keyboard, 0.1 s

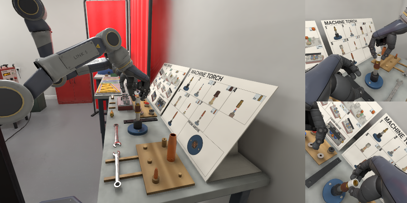R -56 174 571, -1 100 1, 86 0 51, 15, tips 15 32 125, 24 60 125, 6 62 125, -10 43 56, -22 42 51. L -120 177 707, 3 74 -67, -96 20 18, 25, tips 15 -27 124, 23 -67 126, 6 -67 126, -10 -40 66, -21 -40 59. Base. Camera 328, 1 32 95, 100 -4 0

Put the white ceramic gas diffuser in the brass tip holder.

R> f2 x14
